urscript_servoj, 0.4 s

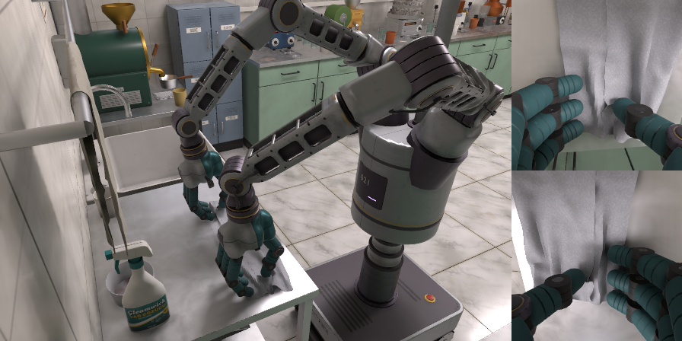R joints -13 60 -23 80 1 53 1, 718 -187 892, -20 0 -98, 98 -2 -20, 30, tips 0 -32 232, 37 27 233, 0 27 233, -37 27 233. L joints 15 58 22 85 -49 57 35, 727 177 891, -11 1 -99, -99 -1 11, 41, tips 0 38 232, 37 -31 233, 0 -32 233, -37 -32 234. Torso joints 177. Camera 1034 856 1695, -36 -78 -52, -91 42 0
servoj([-0.2234, 1.0554, -0.4101, 1.3981, 0.0134, 0.9332, 0.0242]) # right
rq_move(217) # right
set_thumb([0.000, -0.032, 0.232]) # right
set_index([0.037, 0.027, 0.233]) # right
set_middle([0.000, 0.027, 0.233]) # right
set_ring([-0.037, 0.027, 0.233]) # right
servoj([0.2611, 1.0158, 0.3903, 1.4873, -0.8558, 0.9968, 0.6034]) # left
rq_move(203) # left
set_thumb([0.000, 0.038, 0.232]) # left
set_index([0.037, -0.031, 0.233]) # left
set_middle([0.000, -0.032, 0.233]) # left
set_ring([-0.037, -0.032, 0.234]) # left
set_torso([0.177])

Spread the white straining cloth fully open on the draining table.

servoj([-0.2670, 0.9752, -0.4282, 1.6098, -0.0002, 0.6451, 0.0384]) # right
rq_move(232) # right
set_thumb([0.000, -0.022, 0.228]) # right
set_index([0.037, 0.024, 0.233]) # right
set_middle([0.000, 0.024, 0.233]) # right
set_ring([-0.037, 0.024, 0.233]) # right
servoj([0.2661, 0.9813, 0.3722, 1.5776, -0.9186, 0.8869, 0.6714]) # left
rq_move(190) # left
set_thumb([0.000, 0.040, 0.232]) # left
set_index([0.037, -0.042, 0.236]) # left
set_middle([0.000, -0.042, 0.236]) # left
set_ring([-0.037, -0.042, 0.236]) # left
set_torso([0.176])
